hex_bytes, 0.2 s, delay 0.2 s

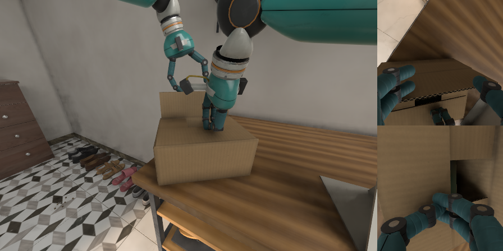R 58 139 315, -6 90 42, -12 -43 89, 0, tips 0 -1 142, 12 -1 144, -12 0 144. L 8 49 452, 33 94 8, 93 -34 11, 76, tips 0 52 146, 12 -40 146, -12 -41 147. Base. Head 8 24. Camera 267, 0 41 91, 100 0 0

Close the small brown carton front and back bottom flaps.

800800800800800800FFF8008008008008008008008008007FF801810800800800A598007C380080084180180084F801800800800800800
